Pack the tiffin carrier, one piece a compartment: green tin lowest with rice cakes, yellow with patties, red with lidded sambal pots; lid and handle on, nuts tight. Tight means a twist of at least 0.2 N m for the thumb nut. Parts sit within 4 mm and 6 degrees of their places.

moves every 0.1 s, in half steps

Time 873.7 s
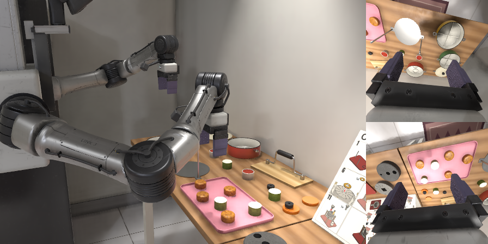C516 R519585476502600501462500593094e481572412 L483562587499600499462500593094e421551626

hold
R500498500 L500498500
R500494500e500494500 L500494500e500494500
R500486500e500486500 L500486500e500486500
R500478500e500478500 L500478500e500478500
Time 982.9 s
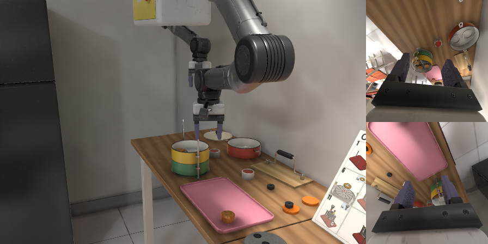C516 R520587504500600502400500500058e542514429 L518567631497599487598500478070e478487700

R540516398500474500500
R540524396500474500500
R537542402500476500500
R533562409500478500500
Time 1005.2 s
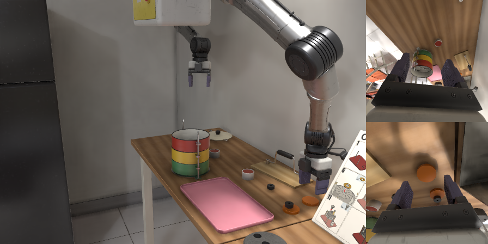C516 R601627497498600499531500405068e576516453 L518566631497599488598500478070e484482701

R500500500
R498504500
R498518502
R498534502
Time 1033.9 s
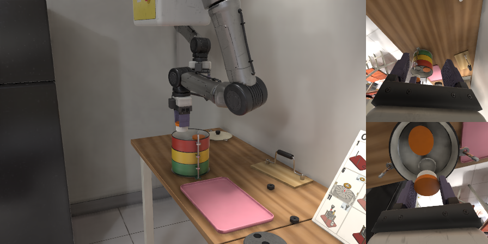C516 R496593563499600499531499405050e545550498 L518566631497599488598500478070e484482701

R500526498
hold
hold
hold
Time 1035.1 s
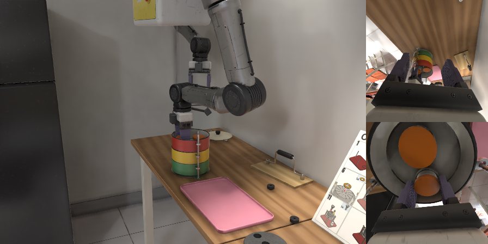C516 R497607563499600499531499405050e544550497 L519566631497599488598500478070e484482701

R500512500
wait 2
R500504500500500500514
R500504500500500500508
hold
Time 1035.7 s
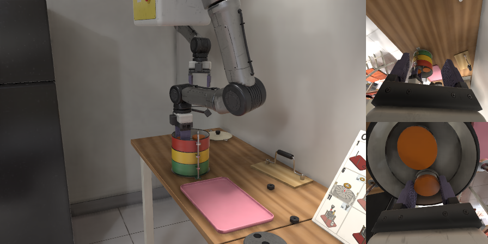C516 R497608564499600499531500405050e544550497 L519566631497599488598500478070e484482701

hold
hold
hold
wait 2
R500476500 L509510513500486500472
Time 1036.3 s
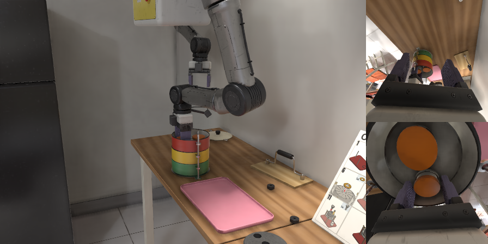C516 R497608564499600499531499405058e544550497 L518566631497599488598500478070e484482701

R500452500 L517520526502472500500
R500428500 L520524535502466500500
R504418496500502500512 L522526535502464500500
R528420485500510502500 L522526537502462500500
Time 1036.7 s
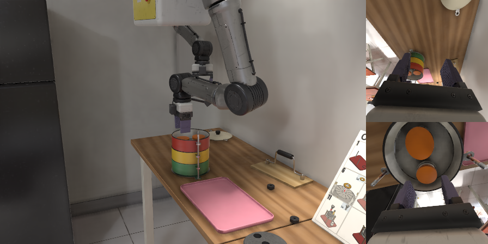C516 R497595563499600499530500405058e546549497 L523571637499599488600501500062e482483701

R556432472500520504500 L522526537504460500500
R577450458498528504500 L524528535504460500500
R582464451498532504500 L524528535502462500500
R586472451499534506500 L524528535502462500500
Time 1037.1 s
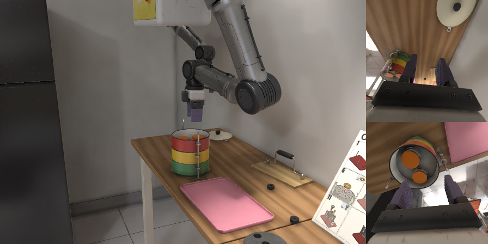C516 R510584556496600499513500401070e553545485 L528577645502600491596501528042e481484701

R590472452499534506500 L524528537502460500500
R592472454500534504500e533460419 L526530535504462500500
R590470454500534504500e529456421 L524530535504462500500
R588470454499534506500 L522528535502462500500
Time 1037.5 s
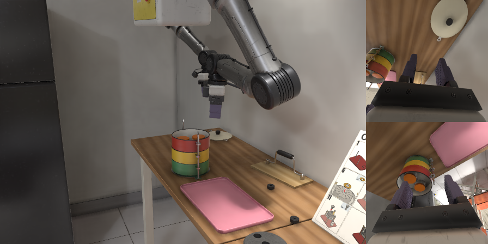C516 R529578546492600501489500401070e560537468 L533583653504600493585500553042e482487700

R588470454501532506500 L522528537502460502500
R586470455502532504500 L522528535502462502500
R586470455502532504500 L519530530502462502500e515514494
R583474457502534504500 L517534528502462502500e515514494
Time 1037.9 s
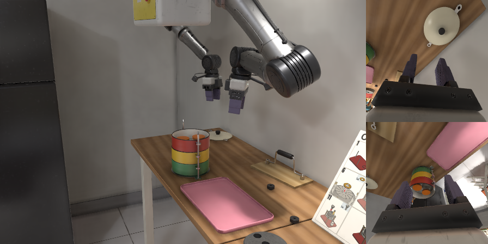C516 R547571536488599504466500406070e566525453 L537589660504600495567501574042e484490699

R581478459502532504500 L519534526502460500500e515518492
R566482465502526504500 L517534524502462500500
R547486473502518502500 L513534524502462502500
R526494487 L513536524502462502500
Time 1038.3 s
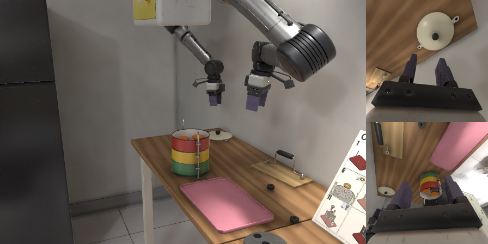C516 R560567529487599508449500414070e568514443 L541596665504600498544501590042e487494697

R509498495500504500500 L512540521502462502500
L512540517502462502500
L510540515500460502500
L511540513500460502500
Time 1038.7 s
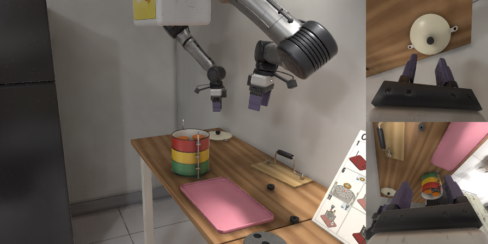C516 R562567528487599508447500415070e568513443 L543604669502600499517501599042e489500694

L507544513502462502500
L505544511502462502500
L503544508500462502500
L503544506500462502500e516530480
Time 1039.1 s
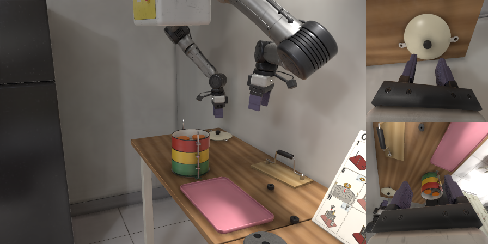C516 R561567528487599508447500415070e568513443 L544613671501600500489500599042e492506690

L504546504500462502500e519530478
L502544500500464502500
L498540500500470502500
L498524500500482502500
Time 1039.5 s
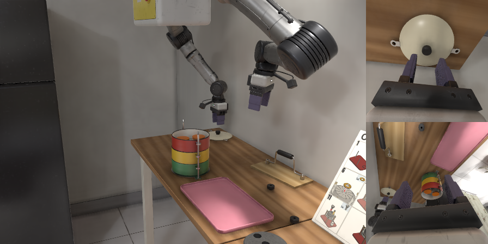C516 R561567528487599508447500415070e568513443 L544622672499600499465500594042e494513685

L500508500
hold
hold
hold
hold
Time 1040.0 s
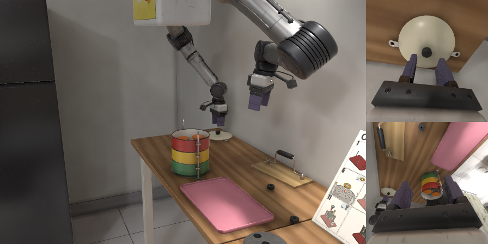C516 R561567528487599508447500415070e568513443 L544623672499600499462500592042e495514684

L500516500
L498534498
L496546496
R500500500 L498546500
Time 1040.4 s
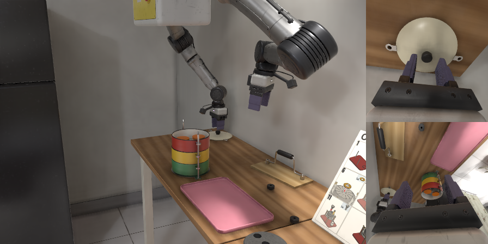C516 R561567528487599508447500415070e568513443 L544629672499600499462500593042e496517681

L500540502
L500528502
L500514500
hold
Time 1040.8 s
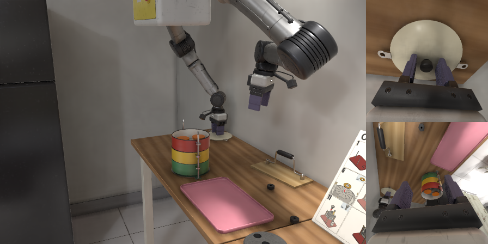C516 R561567528487599508447500415070e568513443 L543635672499600499462500593042e498522677

L500500502
L500500502500500500460
L500500502500500500460
L500500500500500500460
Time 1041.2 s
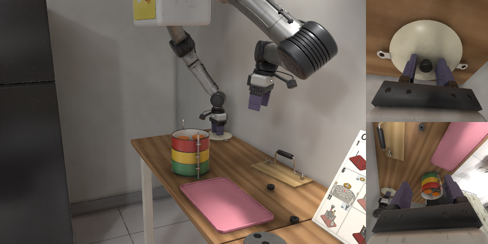C516 R561567528487599508447500415070e568513443 L543635672499600499462500593042e498522677

hold
L500500500500500500463
hold
hold
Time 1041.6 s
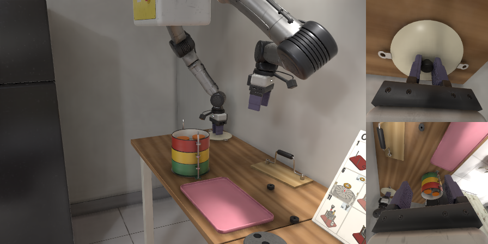C516 R561567528487599508447500415070e568513443 L543635672499600499462500593025e498522677

hold
L500496500
L500480500
L498458496500502500500
L494436481500506500500e481456542
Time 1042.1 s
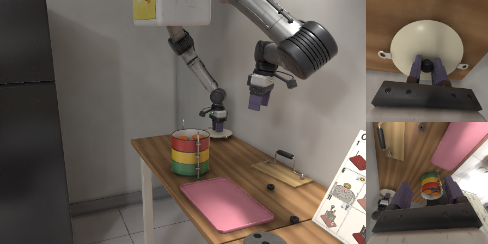C516 R562567528487599508447500415070e568513443 L543630671499600499463500593025e496519680

L490426467500510500500e477452544
L490436465500510500500e480462534
L491456473498508500500
L494480485
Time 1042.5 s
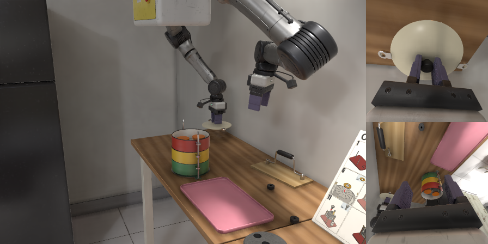C516 R561567528487599508447500415070e568514443 L541619665499600499469500595025e492511687

L498492496500502500500
hold
hold
L491478495
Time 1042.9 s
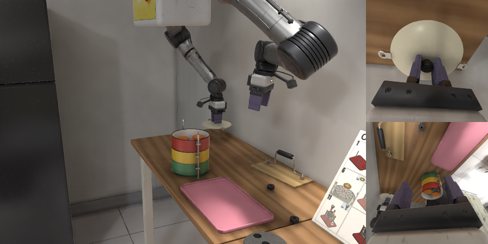C516 R562567528487599508447500415070e568514443 L541618665499600499469500595025e492511687

L481452490
L470426480
L463414468
L457414451
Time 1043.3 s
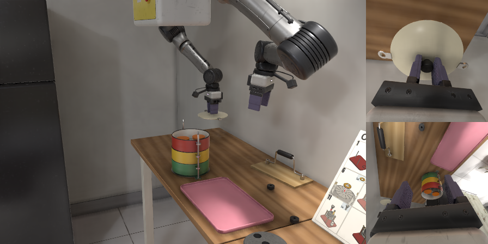C516 R562567528487599508447500415070e568513443 L534602660499600500469500595025e485504693

L454420440e468466518
L458434429
L463444419
L466460408
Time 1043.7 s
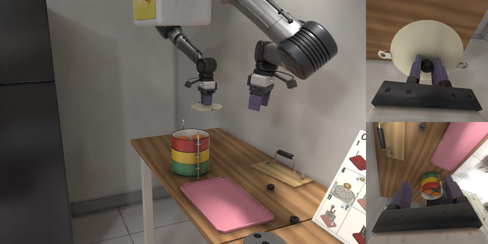C516 R561567528487599508447500415070e568513443 L526589645499600500469500595025e479499695

L469470400
L470482394
L472490390e532554467
L472494390e539562458
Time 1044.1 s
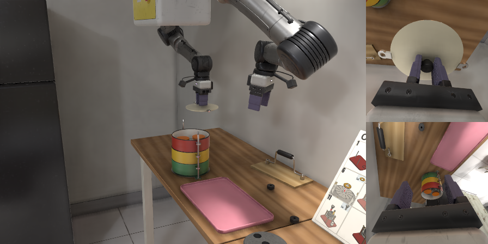C516 R561567528487599508447500415070e568513443 L519586623499600500469500595025e483508690

L474496390e538566450
L474496392e535570444
L474494392e534570435
L474494392e532570429
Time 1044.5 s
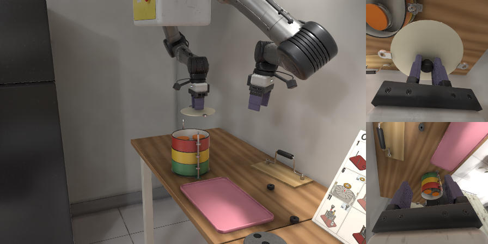C516 R561567528487599508447500415070e568514443 L514585601499600500469500595025e490522679

L474494392e529568421
L476496393e528568413
L476494393e525564408
L474494394e519558406
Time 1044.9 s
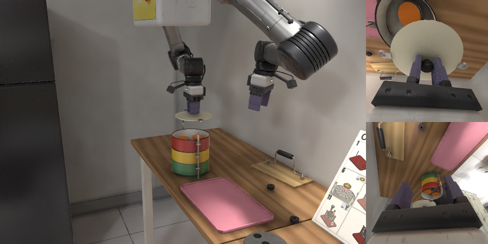C516 R561567528487599508447500415070e568514443 L508584579499600500469500595025e496536661

L475496405e512548411
L481510433e505532436
L492524465e500516466
L497520488
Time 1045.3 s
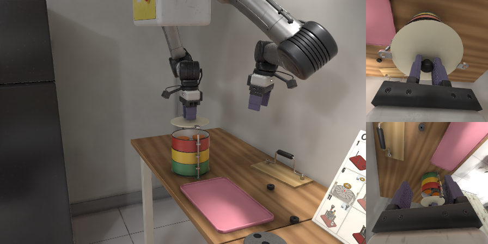C516 R561567528487599508447500415070e568513443 L505586567499600500469500595025e497543647

hold
L500500500
hold
hold
hold
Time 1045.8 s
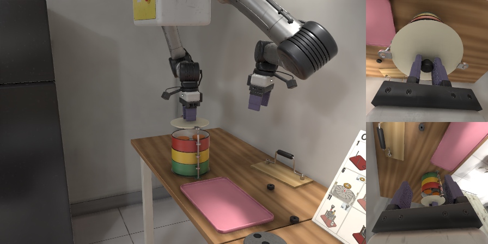C516 R561567528487599508447500415070e568513443 L505587567499600499469500595025e497543647

L502504500
L502510498500498500500
L502514498
L502512498
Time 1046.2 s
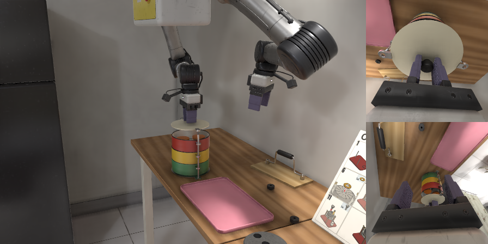C516 R561567528487599508447500415070e568513443 L505589567499600499469500595025e496543647

L502512500
L502512500
L500508500
hold
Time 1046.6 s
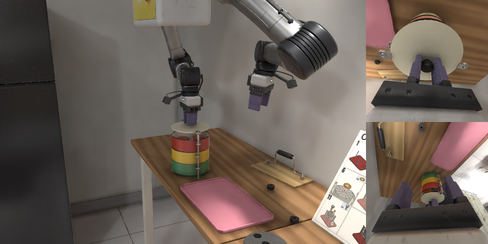C516 R561567528487599508447500415070e568513443 L505591566499600499469500595025e496544647

hold
L500518500
L500538502
L498542502
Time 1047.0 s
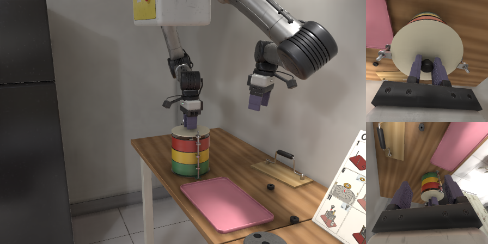C516 R561567528487599508447500415070e568513443 L505596567499600500469500595025e495544646

L498530502e500500500
L498516500
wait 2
L500506500500500500515
L500506500500500500511
hold
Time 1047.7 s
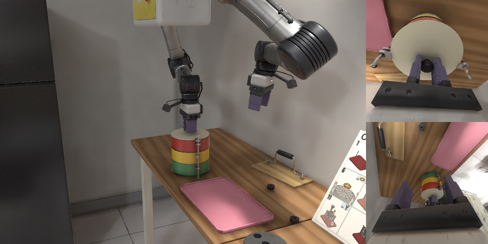C516 R562567529487599508447500415070e568513443 L505598567499600499469500595025e495544646

hold
hold
hold
hold
hold
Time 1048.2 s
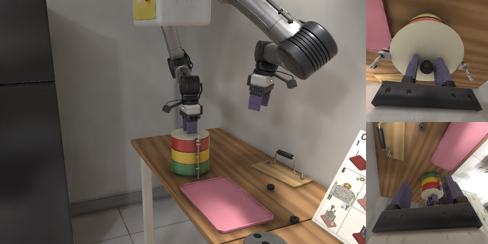C516 R561567528487599508447500415070e568513443 L505599567499600499469500595036e495544646

R511516511498506498468 L500478500500502500500
R523534525496514498500 L500456500500506500534
R538552539496522496500 L504448504500520498500
R547564546497528494500 L505456511500532498500
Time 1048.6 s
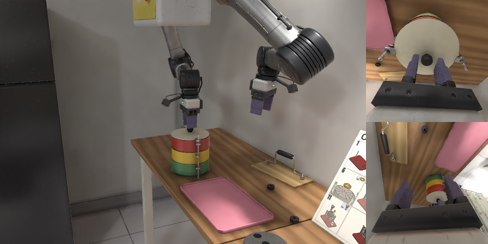C516 R566573533489599507440499420067e569518448 L505592567500600499475500597036e497543647

R555572551495532491500 L505468523500538498500e537476526
R554574553493532491500 L504478537500540498500e536470538
R556574553493532493500 L507482547500540498500e531466546
R557574549495528493500 L507482545500540498500e527464547
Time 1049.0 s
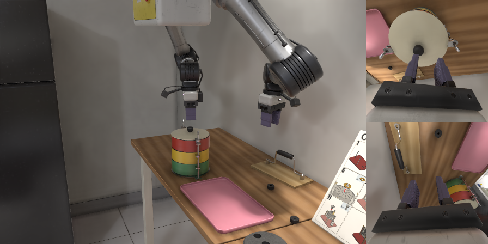C516 R578588543495600504424499435038e568528461 L507587573501600499502501600040e504538654

R557574545494524495500 L507482547500538498500e523460547
R558574543496518496500 L507484547500538498500e521456549
R558572537498514496500 L508484549500538498500e521456549
R557566531498510498500 L509484547498540498500e519454546
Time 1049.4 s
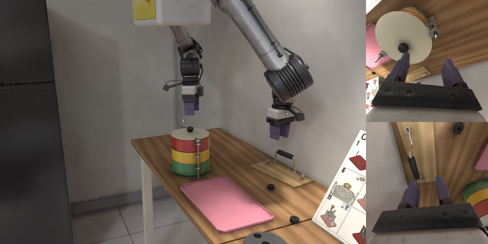C516 R590604552498600502415500447038e569534475 L509583583503600499530500595070e508529664

R546552519 L509486545498540498500e517452546
R532536516 L509486545498540498500e515448544
R517518506 L509486545500538498500e513448542
L509484543498538498500e511446542
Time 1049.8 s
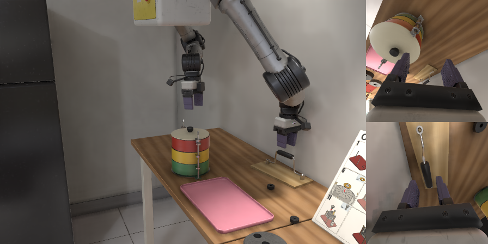C516 R597612555498600501414499449038e570536483 L511580592504600497556500583070e512518673

L509482545498538498500
R500500500 L511482548498540498500e491448545
L511482548498540498500e475454545
L509484545498540500500e465460544
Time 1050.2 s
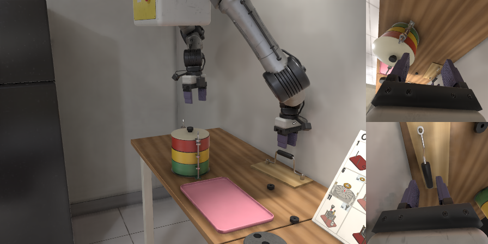C516 R597612555498600501414499449038e570536483 L513576601504600494577500564070e510508683

L507484543498538500500e463460540
L507486543498538498500e470456537
L509486545498540498500e464456534
L509486547498540500500e462456534
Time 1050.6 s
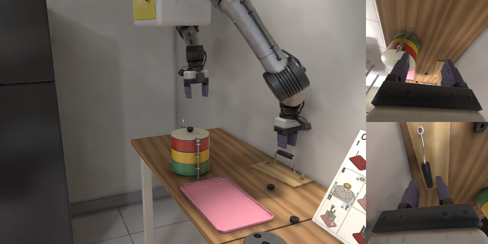C516 R597612555499600501414499449038e570536483 L515573610503600492592500540070e503499690

L507484547498538500500e454458533
L507484547498538500500e458458529
L507484547498540500500e463456526
L507486547498540500500e459460524
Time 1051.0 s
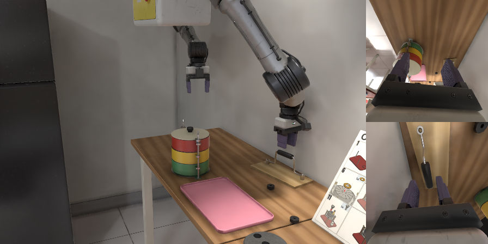C516 R597612555498600501414499449038e570536482 L517570619501599490599501513070e495490697

L507484547498540500500e456464519
L507484547498538500500e454468517
L505486543496536500500
L506490537498530500500
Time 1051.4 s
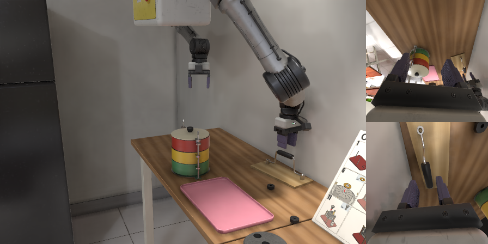C516 R597612555498600501414499449038e570536483 L518567629498599488599501486070e486483700

L504494521498518500500
hold
L500500500500502500500
hold
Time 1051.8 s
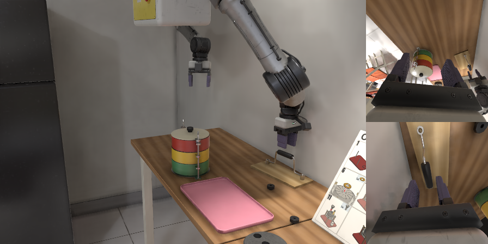C516 R597612555498600501414499449038e570536483 L518566631497599487598500478070e485481701

hold
R500518500
R498536500
R496548502
